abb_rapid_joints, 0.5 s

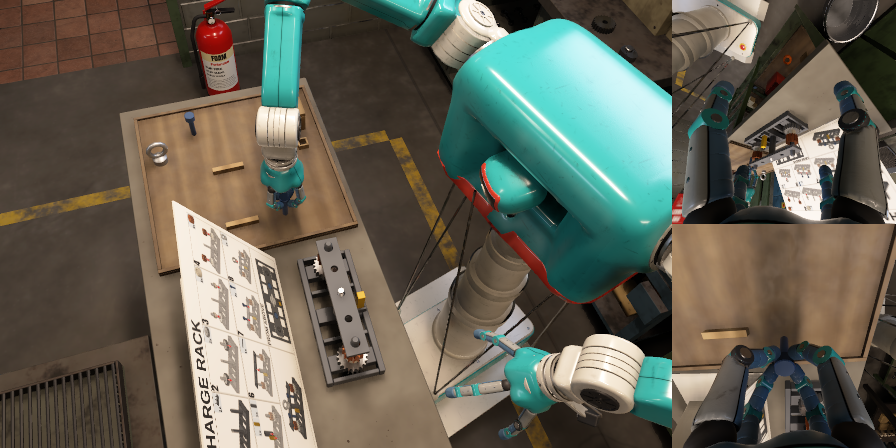R joints 110 65 -123 112 -74 53 118, 424 -286 85, 0 0 -100, -45 89 0, 16, tips 0 -14 123, 15 0 123, 0 15 123, -14 0 122. L joints 123 88 -119 137 -74 44 134, 351 230 188, 18 -36 -92, 33 90 -28, 126, tips 0 73 123, 73 0 123, 0 -73 123, -73 0 123. Torso joints 453. Camera 699 290 1005, -31 -43 -85, -85 53 3
T_ROB_R: MoveAbsJ [110.1,65.1,-123.4,112.4,-74.4,53.4,118.2], vmax, fine, tool0;
T_ROB_R: g_MoveTo 16.2;
T_ROB_R: Set_thumb [0.0,-14.4,122.6];
T_ROB_R: Set_index [15.1,0.0,122.7];
T_ROB_R: Set_middle [0.0,15.2,122.8];
T_ROB_R: Set_ring [-14.5,0.0,122.5];
T_ROB_L: MoveAbsJ [122.5,88.2,-119.3,137.5,-74.4,44.3,133.8], vmax, fine, tool0;
T_ROB_L: g_MoveTo 126.1;
T_ROB_L: Set_thumb [0.0,72.7,123.1];
T_ROB_L: Set_index [72.8,0.0,123.1];
T_ROB_L: Set_middle [0.0,-72.8,123.1];
T_ROB_L: Set_ring [-72.8,0.0,123.1];
Set_torso [453.3];

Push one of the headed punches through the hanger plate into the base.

T_ROB_R: MoveAbsJ [118.4,64.0,-118.4,112.2,-65.8,61.7,118.6], vmax, fine, tool0;
T_ROB_R: g_MoveTo 1.7;
T_ROB_R: Set_thumb [0.0,-1.6,115.7];
T_ROB_R: Set_index [-3.6,0.0,111.7];
T_ROB_R: Set_middle [0.0,-4.3,112.1];
T_ROB_R: Set_ring [3.5,0.0,112.5];
T_ROB_L: MoveAbsJ [122.3,88.1,-119.5,137.5,-74.7,44.0,133.9], vmax, fine, tool0;
Set_torso [455.2];
